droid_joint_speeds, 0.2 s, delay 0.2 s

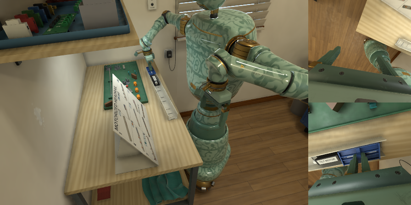R joints 98 95 -116 129 104 -89 70, 275 -414 61, -9 1 -100, -14 -99 0, 11. L joints 107 91 -84 133 146 -128 89, 311 385 247, 0 1 -100, 0 -100 -1, 110. Torso joints 344. Base. Camera 691 818 735, -26 -75 -61, -93 37 -6

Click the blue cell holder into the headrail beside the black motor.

[0.00, 0.03, 0.00, 0.03, -0.01, -0.01, 0.00, 1.00, 0.01, 0.02, 0.01, 0.02, 0.01, 0.00, 0.01, 0.00, 0.001, 0.000, 0.000, 0.00]
